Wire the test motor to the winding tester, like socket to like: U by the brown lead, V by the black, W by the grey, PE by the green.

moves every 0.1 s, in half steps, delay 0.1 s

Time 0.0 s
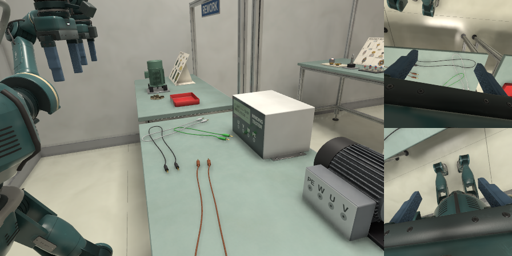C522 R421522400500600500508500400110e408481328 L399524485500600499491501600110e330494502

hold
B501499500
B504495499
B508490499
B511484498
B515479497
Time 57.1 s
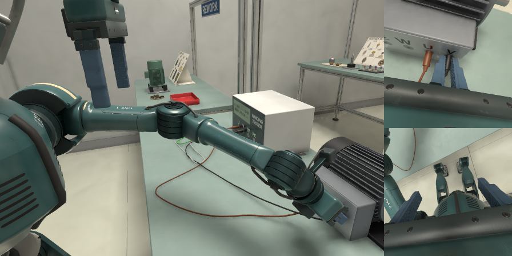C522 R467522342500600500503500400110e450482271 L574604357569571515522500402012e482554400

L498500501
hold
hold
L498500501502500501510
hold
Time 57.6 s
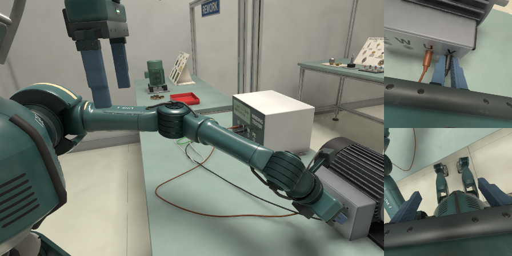C522 R467522342500600500503500400110e450482271 L574604357569570515522499402012e482554400

L498500501500498500500
hold
L500500500500500500504
L494494498
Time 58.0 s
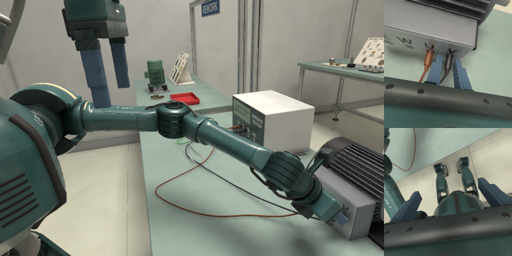C522 R467522342500600500503500400110e450482271 L574604357569570516523500403022e482554400

L489486497
L473474498500498500500
L460466502500494500500
L450466520500490500500
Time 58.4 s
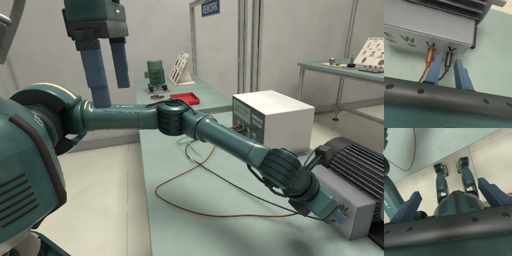C522 R467522342500600500503500400110e450482271 L571602357569570516523500403026e482552403

L449474545500486500500e493474556
L453488573500484500500
L457500594499484502500
L460506605499482502500
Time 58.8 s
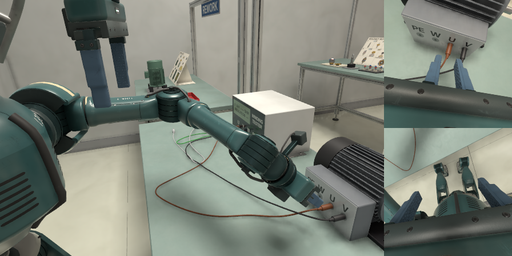C522 R467522342500600500503500400110e450481271 L559596368567570523533500406026e479547420

L459506607502482501500
L459508607502482501500
L462508605500482500500
L462506605499482502500e458494571
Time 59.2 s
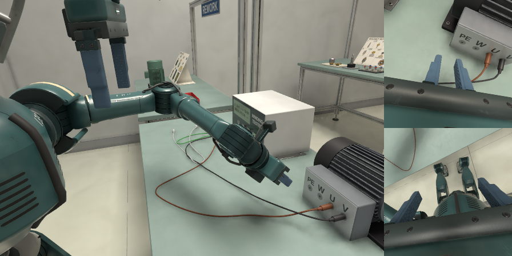C522 R467522342500600500503500400110e450481271 L552597388564570531543500410026e473548433

L460506605501484502500e455492566
L460506603500484500500e452496563
L460506605500482500500
L460506603500482500500
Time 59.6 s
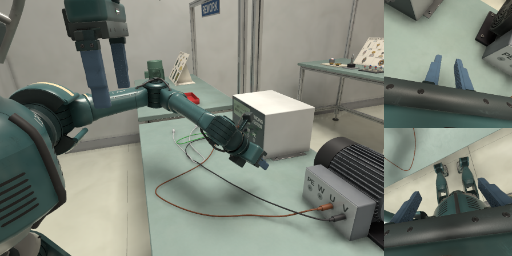C522 R467522342500600500503500400110e450481271 L542599414559570539556500417026e460547452

L460506603500484500500
L460506605502484501500
L460506605502482501500
L458506604500482500500e440494540
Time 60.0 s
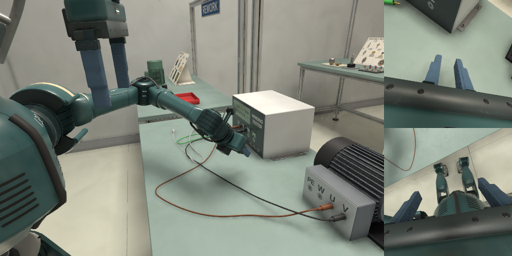C522 R467522342500600500503500400110e450481271 L533600436554570547566500425026e446548462

L459506602500482500500
L460504603500484500500
L460506605499484502500
L459506602500482500500
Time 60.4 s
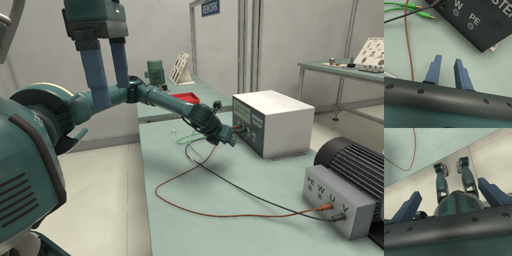C522 R467522342500600500503500400110e450481271 L526601456548570552574500432026e436547468

L459506602500482500500
L458506604500484500500
L459506602500484500500
L459506602500482500500
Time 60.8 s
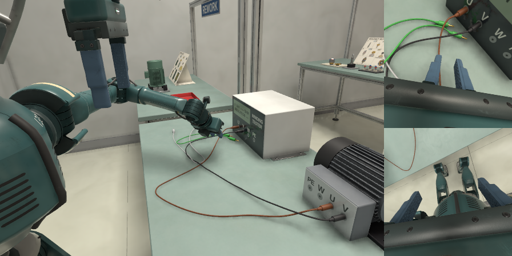C522 R467522342500600500503500400110e450481271 L515603482540571558582500443026e421548472

L459504602500482500500
L459504602502484501500
L459506600502484501500
L459506602500484500500
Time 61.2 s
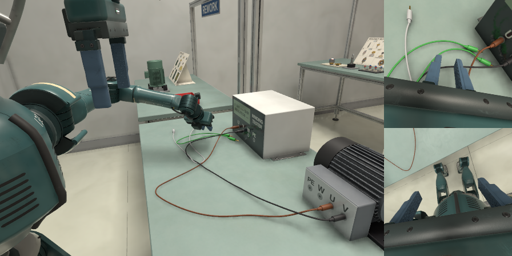C522 R467522342500600500503500400110e450481271 L507604504532571563589500454026e414548474

L459504602500484500500
L459506600500482500500
L463510593500482500500
L472518579500484500500
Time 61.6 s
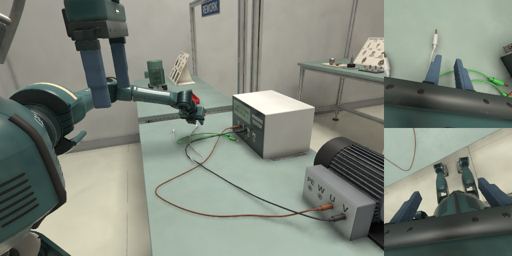C522 R467522342500600500503500400110e450481271 L499605523525571566594500465026e412548474

L480526561501486498500
L489526536502490499500e521502498
L497520518502494501500e519496499
L502510507e513498498
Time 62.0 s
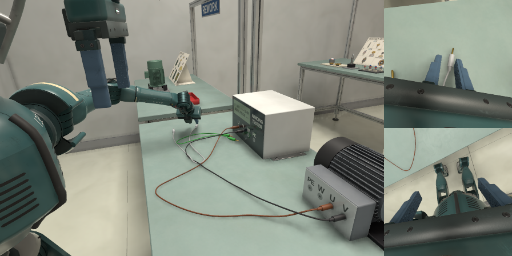C522 R467522342500600500503500400110e450481271 L494610537518571568597500475026e416549473

L501504502
hold
hold
L501496496
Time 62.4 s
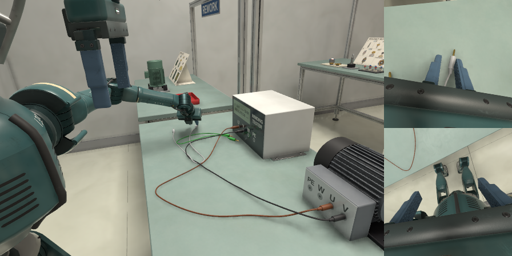C522 R467522342500600500503500400110e450481271 L494611538517571569597500476026e418549473

L504494493500502500500
L508494494500506500500
L509498497500510500500
L507504498500510500500
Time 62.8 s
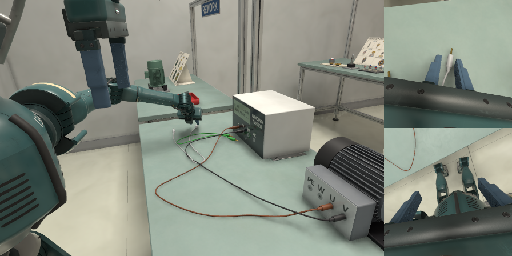C522 R467522342500600500503500400110e450481271 L496610537520570568596500472026e417549473

L504508499500508500500
hold
L502502501
hold
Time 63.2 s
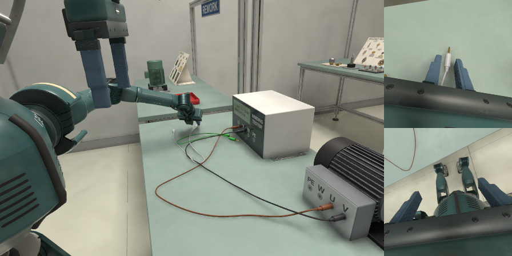C522 R467522342500600500503500400110e450481271 L496611537522571567595500468026e417549473

hold
hold
L501504502500496500500
L503506505498494499500
L505508506498492499500
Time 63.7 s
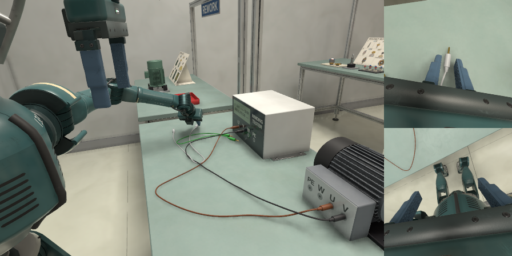C522 R467522342500600500503500400110e450481271 L497612537521571567596500470026e418549473

L505508506500494500494
L503510505500496500500
L500508506
L501508504
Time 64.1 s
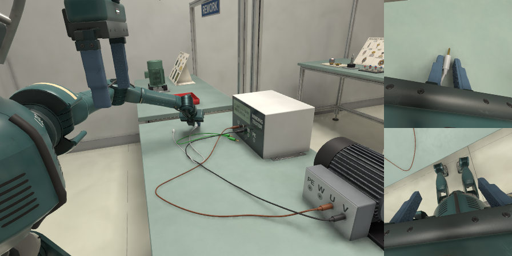C522 R467522342500600500503500400110e450481271 L497614539519571568596500474020e421550472

L501508502
L500508500
L500508500
L500506500
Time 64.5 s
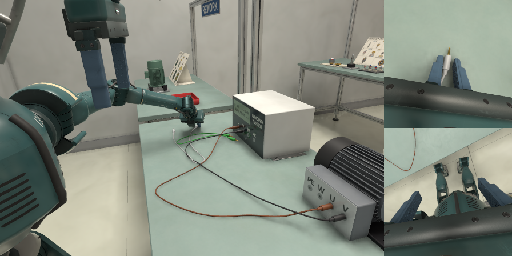C522 R467522342500600500503500400110e450481271 L498616539519571568596499474020e422550472

L500506500
L500500500
hold
hold
hold
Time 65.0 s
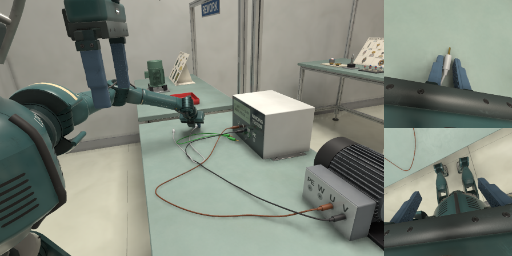C522 R467522342500600500503500400110e450482271 L498616539519571568596500474020e422550472

hold
hold
L500500500500500500480
hold
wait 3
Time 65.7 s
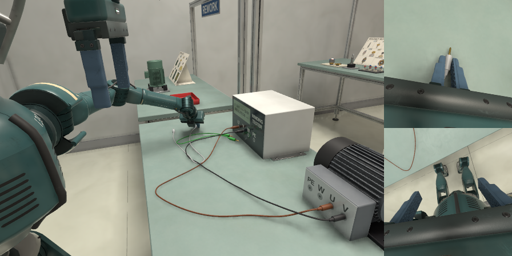C522 R467522342500600500503500400110e450481271 L498616539519571568596500474012e422550472

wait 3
L501490498
L504476495500504500500
L509458484500512500500
L518448468500522500500
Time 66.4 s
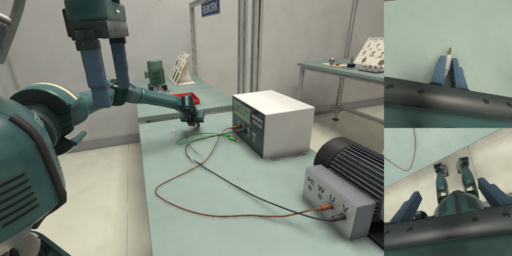C522 R467522342500600500503500400110e450481271 L498613538520571568596500473012e421550472

L531454445499530502500
L541466427500536500500
L548480410500540500500
L550488404500540500500
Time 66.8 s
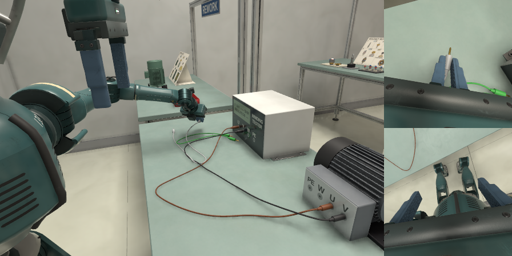C522 R467522342500600500503500400110e450482271 L505603525535571561587500450012e413548474

L551494401500540500500
L551494401498540499500
L549494400498538499500
L549494400500538500500
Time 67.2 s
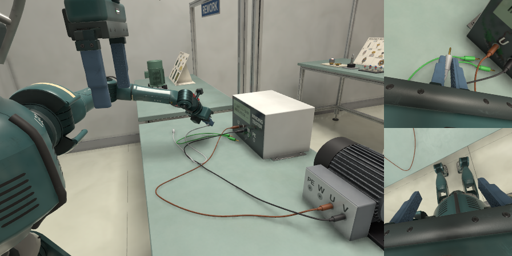C522 R467522342500600500503500400110e450482271 L515602506550571550570500429012e413548474

L549494400500540500500
L549496400500540500500
Re500500500 L553502416500540500500e531494495
L557508436500538500500
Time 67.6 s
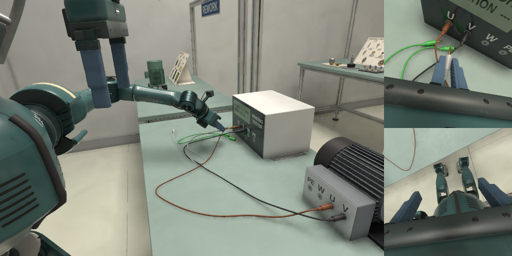C522 R467522342500600500503500400110e450481271 L526601481563571531544500410012e418547473

L557514465498530499500
L552522487498522499500
L540516500500514500500
L522508503
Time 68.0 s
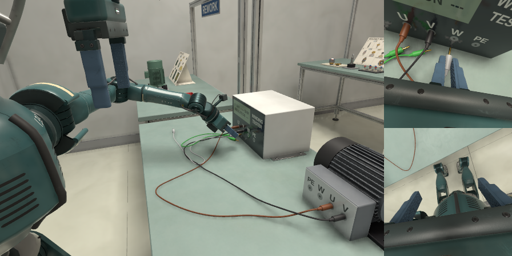C522 R467522342500600500503500400110e450481271 L537603475568571518525500403012e426547471

L510502503
hold
hold
hold
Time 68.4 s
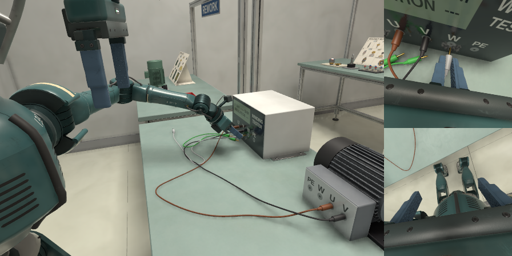C522 R467522342500600500503500400110e450481271 L540605475568571516523500403012e429548470

L502500501
L506500502
L508500500
L510500503
L510500503
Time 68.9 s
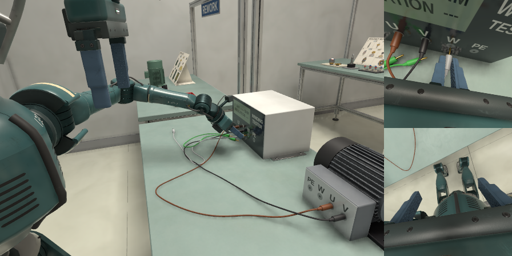C522 R467522342500600500503500400110e450481271 L542605476568571516523500403012e430548470

L510500501
L510500501
L510498503
L510498503
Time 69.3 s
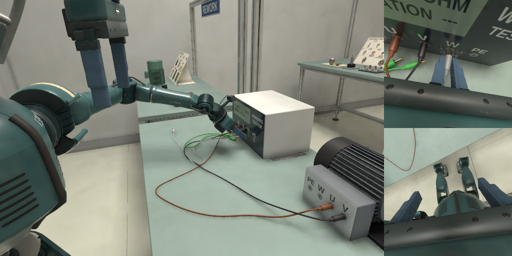C522 R467522342500600500503500400110e450481271 L544605476568571516523500403012e432548469

L513498504
L515500505
L513500504
L511498503
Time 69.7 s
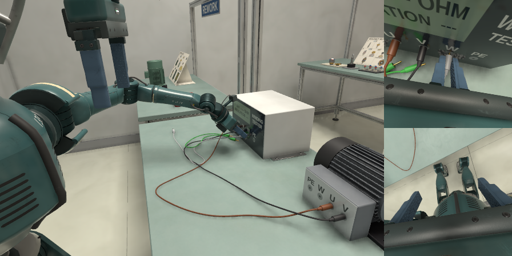C522 R467522342500600500503500400110e450481271 L545605476568572516523500403012e434548469

L515500505
L519500506
L521500506
hold
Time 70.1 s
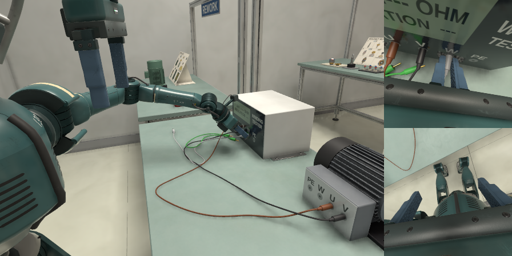C522 R466521342500600500503500400110e450481271 L547605477568572516523500403012e435548468

L510498503
L508498502
L504498501
L500498500
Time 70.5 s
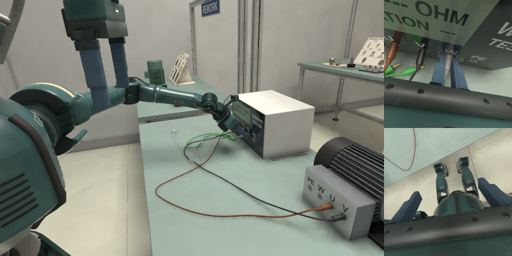C522 R467522342500600500503500400110e450482271 L547605477568572516523500403012e435548468

L498498499
L496498499
hold
hold
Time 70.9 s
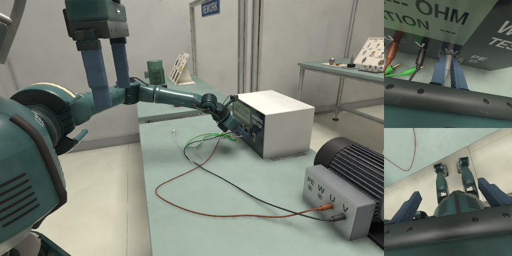C522 R467522342500600500503500400110e450482271 L547605477568571516523500403012e435548468

L500498500
hold
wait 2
L498498499500500500510
hold
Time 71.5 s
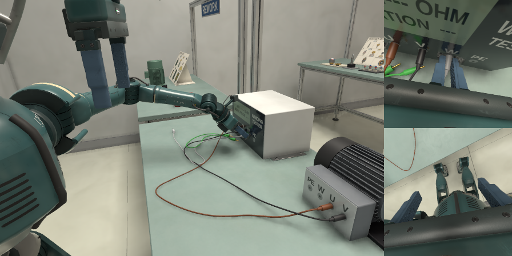C522 R467522342500600500503500400110e450481271 L547605477568571516523500403012e435548468

hold
hold
L498500499500500500504
L488492498
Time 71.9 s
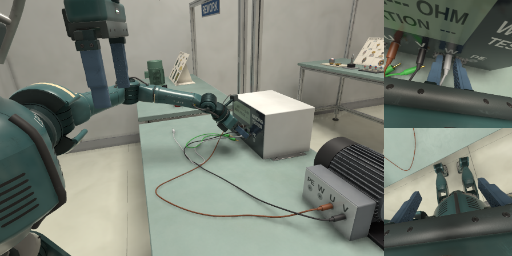C522 R467522342500600500503500400110e450481271 L547604477568571516523500403022e435548468

L478482497500502500500
L465472500
L452470506500504500512
L445478523498508499500
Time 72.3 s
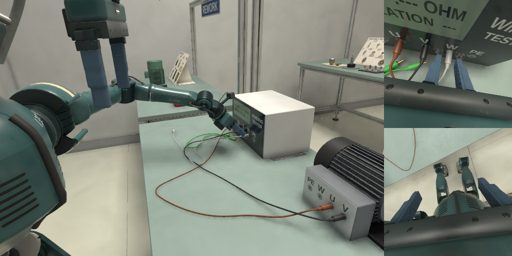C522 R467522342500600500503500400110e450482271 L542601476568571516522500402026e429547470

L441492543498510499500
L443508564500510500500
L445518579500510500500
L447522586500512500500
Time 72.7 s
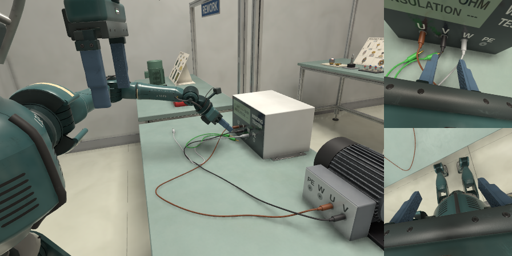C522 R467522342500600500503500400110e450482271 L530599485569571511516500401038e416547473

L449522585500512500500
L453524580501512498500
L461528568501510498500
L474532553500510500500
